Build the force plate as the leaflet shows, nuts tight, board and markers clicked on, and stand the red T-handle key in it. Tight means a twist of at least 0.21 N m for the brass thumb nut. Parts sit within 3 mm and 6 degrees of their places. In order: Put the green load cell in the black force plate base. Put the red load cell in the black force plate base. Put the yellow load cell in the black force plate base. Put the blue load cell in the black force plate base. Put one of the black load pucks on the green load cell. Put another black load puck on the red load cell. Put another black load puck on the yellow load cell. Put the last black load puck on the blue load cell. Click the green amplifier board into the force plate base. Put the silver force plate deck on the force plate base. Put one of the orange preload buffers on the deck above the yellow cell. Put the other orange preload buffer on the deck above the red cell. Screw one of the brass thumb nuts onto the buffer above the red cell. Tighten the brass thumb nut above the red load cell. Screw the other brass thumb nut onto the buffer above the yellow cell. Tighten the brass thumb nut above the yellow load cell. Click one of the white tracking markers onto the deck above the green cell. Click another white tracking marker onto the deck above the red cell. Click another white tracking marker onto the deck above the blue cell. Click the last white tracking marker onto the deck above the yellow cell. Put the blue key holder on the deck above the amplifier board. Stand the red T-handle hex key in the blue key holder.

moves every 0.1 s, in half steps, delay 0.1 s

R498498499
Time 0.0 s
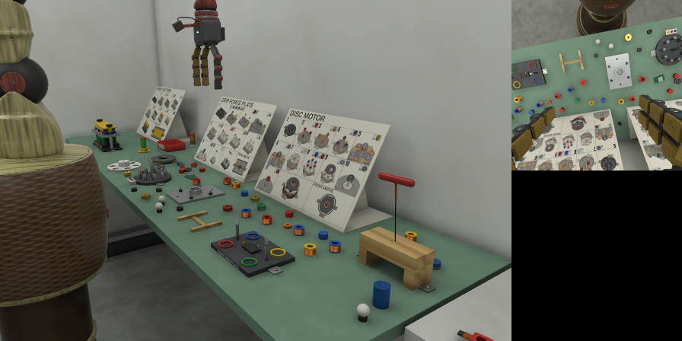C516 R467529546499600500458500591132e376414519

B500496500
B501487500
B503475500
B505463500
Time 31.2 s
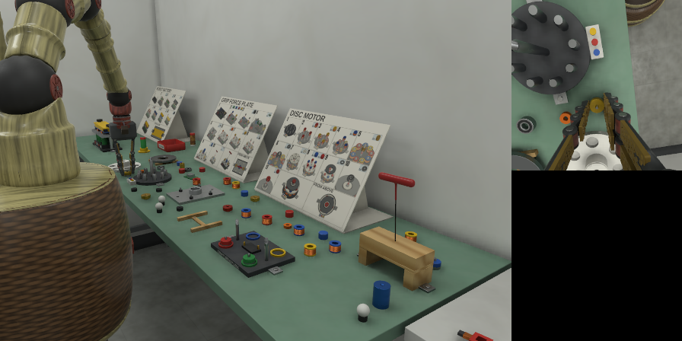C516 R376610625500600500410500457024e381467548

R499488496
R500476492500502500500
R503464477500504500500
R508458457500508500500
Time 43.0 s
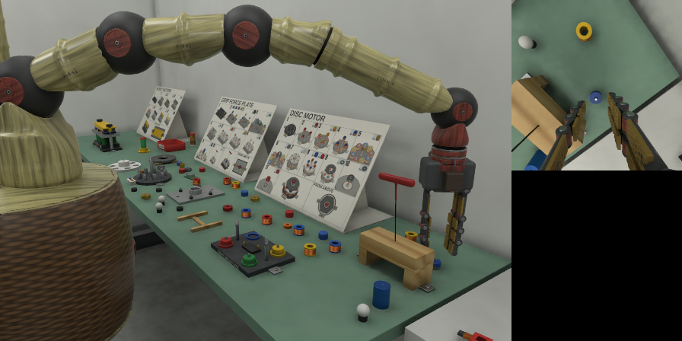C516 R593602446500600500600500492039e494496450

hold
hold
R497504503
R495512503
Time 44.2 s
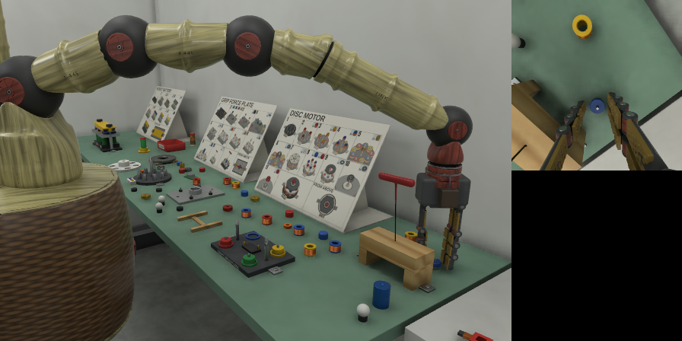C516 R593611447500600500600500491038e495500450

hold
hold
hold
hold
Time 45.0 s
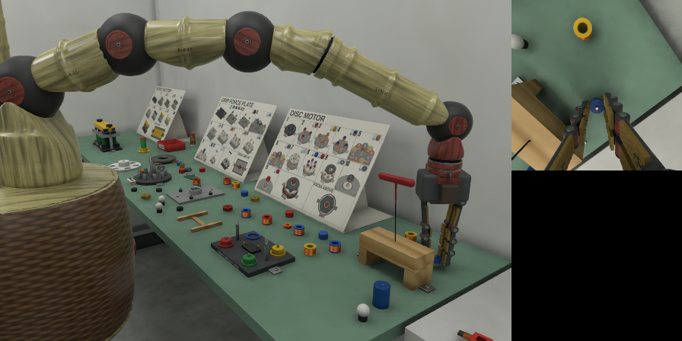C516 R593608447500600500600500491024e494498450

R481412533500492500500
R468412553500488500500
R452422565500482500500
R437436571500476502500
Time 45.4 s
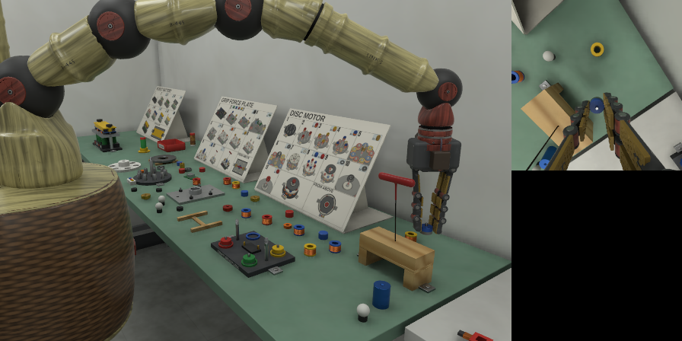C516 R588591455501600500600499498024e490484454

R422452566500472502500
R409464557500470502500
R397480544500470502500
R391490533500468502500
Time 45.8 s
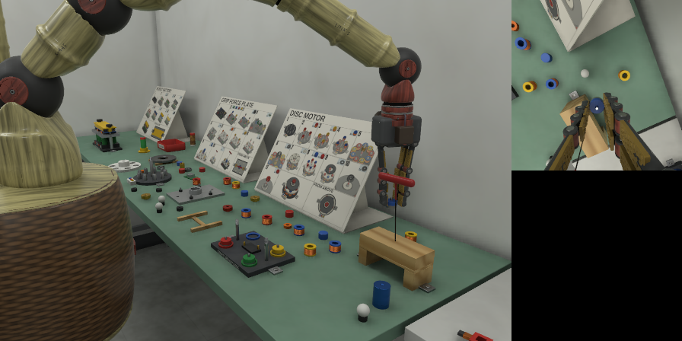C516 R572583467501600500598499518024e479464460

R388498521500468502500
R388504515500468502500
R388510513501468504500
R387514511499468504500
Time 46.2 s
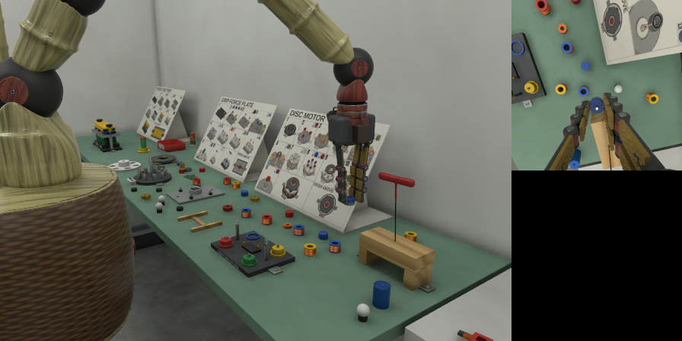C516 R549583471501600500592499540024e466449462

R388518513499468502500
R388522515500470500500
R391526516500470502500
R392530520500470502500
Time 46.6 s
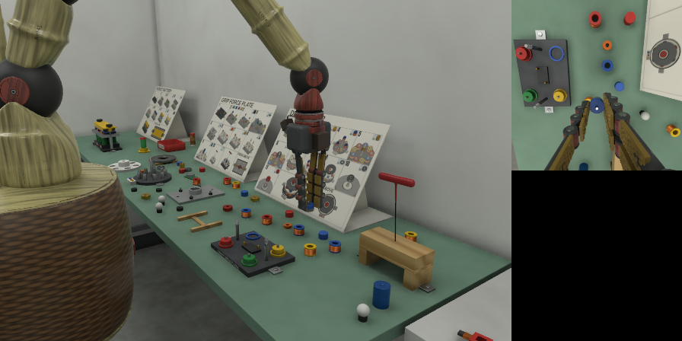C516 R526588474501600500580499560024e455441464

R397534525500468502500
R400536529500470500500
R414536527500474502500
R428534524500478502500
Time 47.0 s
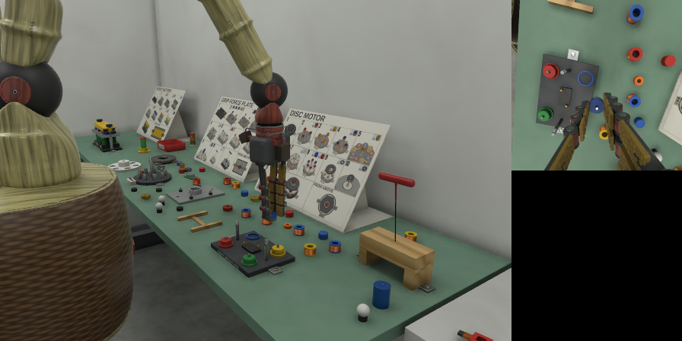C516 R505596479501600500565500576024e448438466

R452530516500486502500e510508516
R471524509500492500500
R490516502
R494514499
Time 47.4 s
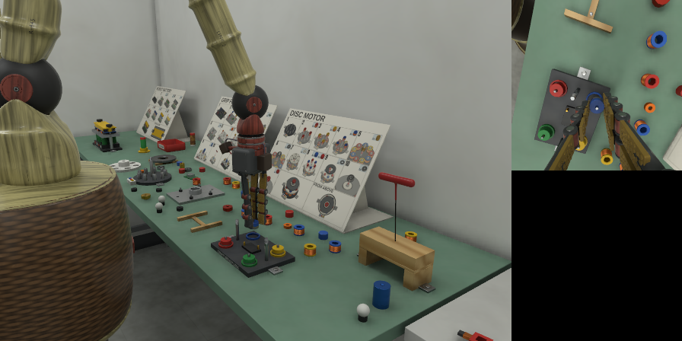C516 R496602482500600500558500582024e448439470

R498506499
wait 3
R500496498
hold
R501496496
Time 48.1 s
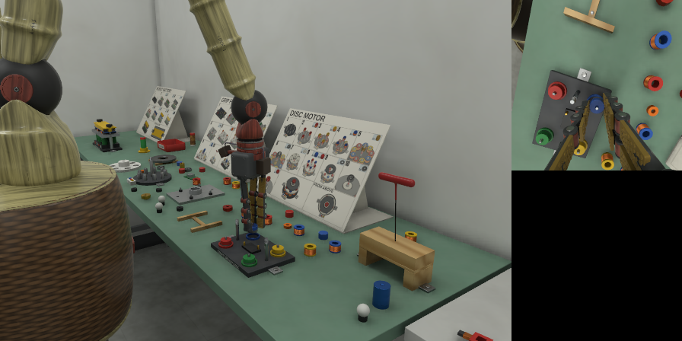C516 R496604482500600500558500582024e449440470

R503498495
R501498498
hold
hold
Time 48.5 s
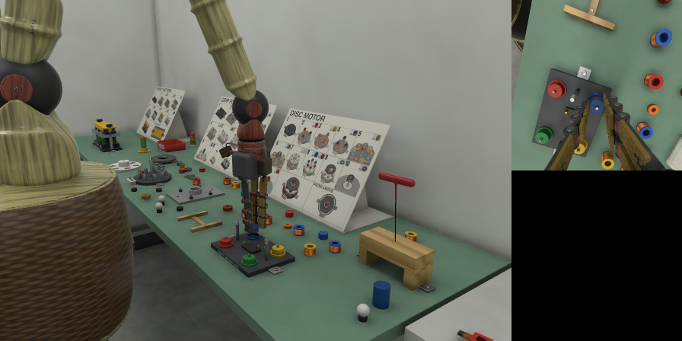C516 R496604481500600500558500582024e449441470

R497500497
R497504495
R497508495
R497510497
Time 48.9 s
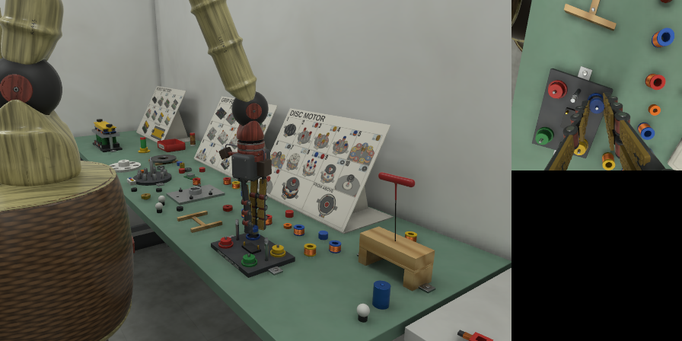C516 R496605481500600500558500582024e450441470

R497510497
R498510499500500500512
hold
hold
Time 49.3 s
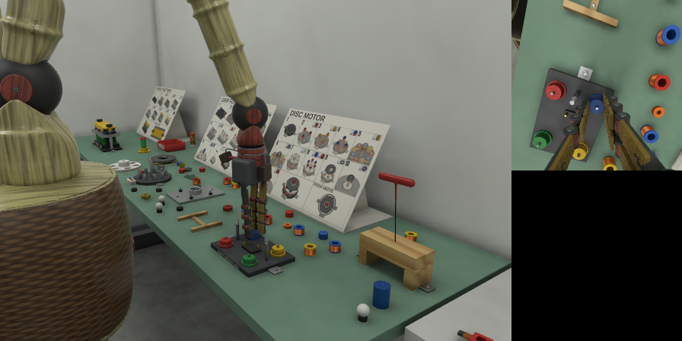C516 R496607480500600500558500582024e451443470

hold
hold
hold
hold
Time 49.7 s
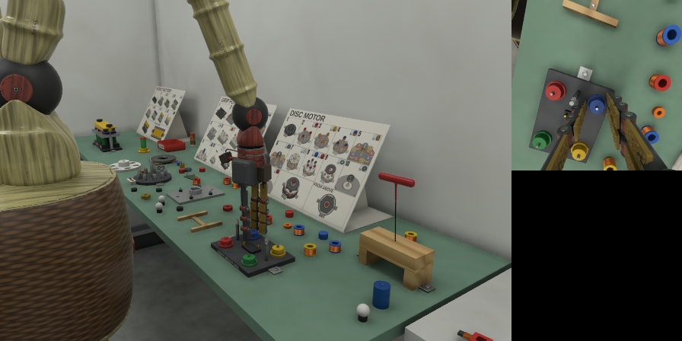C516 R496608480500600500558500582036e452443470

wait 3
R498498499
hold
hold
R498496500
hold
hold
R498486499
R498472499
R498448500
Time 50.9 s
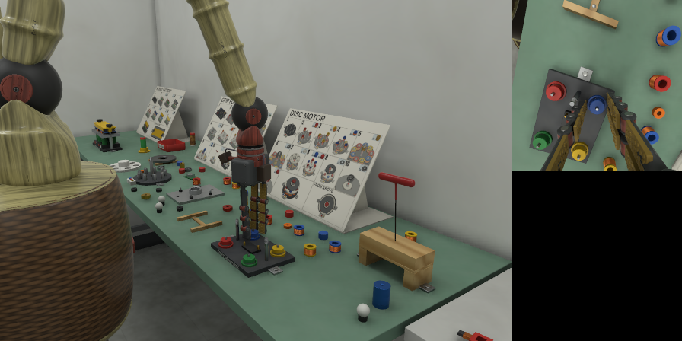C516 R496607481500600500558500582036e451442470

R495428503
R490406511500498500500
R480396519500496500500
R472396536500494500500
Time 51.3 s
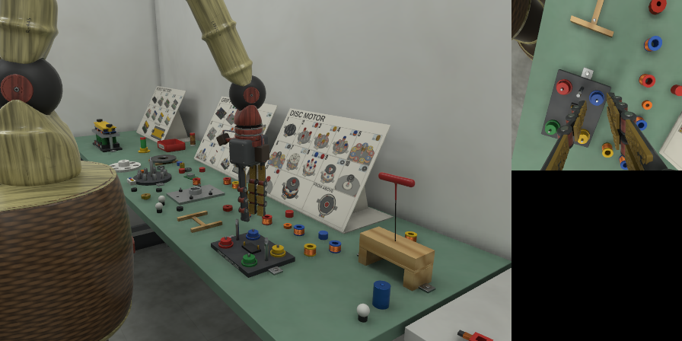C516 R495593481500600500557500582036e441434468

R459408551500492502500
R446426567500490502500
R438444577500488502500
R433462586500488502500
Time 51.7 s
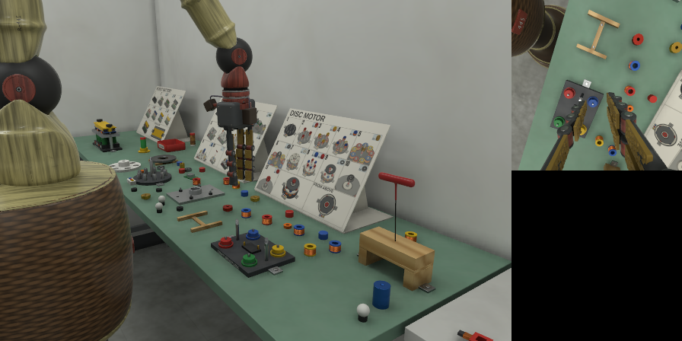C516 R487575491501600500553500585036e424423469

R429478589500486502500
R427492590500486502500
R427502590503486503500
R429512589503486503500
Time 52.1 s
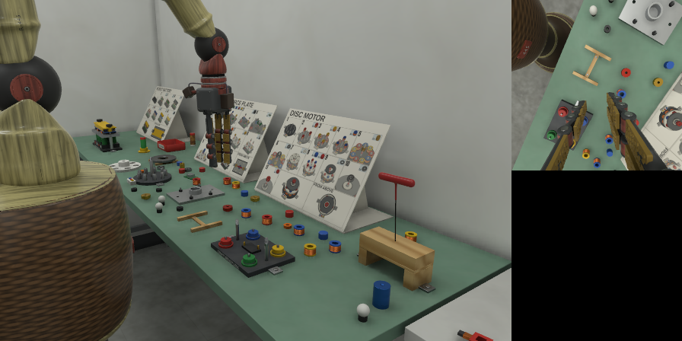C516 R472569509501600499545501589036e414420473

R429518589502486501500
R429524587502486501500
R429526587502486501500
R430532585503486503500
